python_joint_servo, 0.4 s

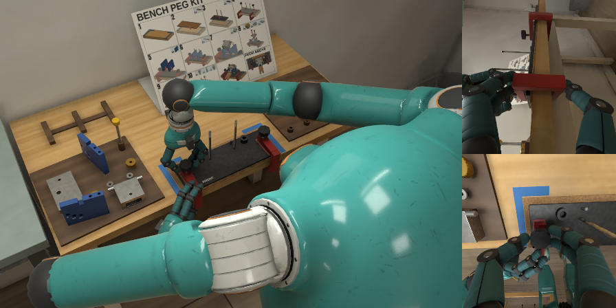R joints 81 3 -52 66 55 -101 159, 457 118 60, 0 -1 -100, 0 -100 1, 31, tips 0 -24 145, 12 23 146, -12 25 147. L joints 50 60 -98 96 -117 -52 168, 397 123 -9, 53 -85 0, 0 0 -100, 70, tips 0 44 146, 12 -43 146, -12 -43 146. Torso joints 461. Base. Camera -203 425 934, 54 -37 -75, -53 -85 3
right.servo_j([1.412, 0.046, -0.913, 1.151, 0.959, -1.758, 2.778])
right.gripper.move(0.031)
right.move_thumb(0.000, -0.024, 0.145)
right.move_index(0.012, 0.023, 0.146)
right.move_middle(-0.012, 0.025, 0.147)
left.servo_j([0.872, 1.054, -1.717, 1.674, -2.042, -0.906, 2.936])
left.gripper.move(0.070)
left.move_thumb(0.000, 0.044, 0.146)
left.move_index(0.012, -0.043, 0.146)
left.move_middle(-0.012, -0.043, 0.146)
torso.move(0.461)
base.move(0.000, 0.000, 0.000)

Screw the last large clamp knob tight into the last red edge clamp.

right.servo_j([1.412, 0.046, -0.913, 1.152, 0.958, -1.758, 2.778])
right.gripper.move(0.044)
right.move_thumb(0.000, -0.031, 0.145)
right.move_index(0.012, 0.030, 0.146)
right.move_middle(-0.012, 0.030, 0.147)
left.servo_j([0.874, 1.056, -1.717, 1.678, -2.039, -0.902, 2.938])
left.gripper.move(0.055)
left.move_thumb(0.000, 0.020, 0.142)
left.move_index(0.012, -0.026, 0.144)
left.move_middle(-0.012, -0.026, 0.144)
